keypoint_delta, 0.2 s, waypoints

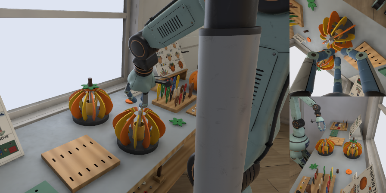R 6 319 696, -2 90 44, -63 33 -70, 19, tips 0 -17 147, 15 9 147, -15 9 147. Base. Camera 564, 3 40 92, 100 -8 0

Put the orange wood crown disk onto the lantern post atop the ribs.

R500500502500501499500501499t500501500i500500500m500500499 B505488500
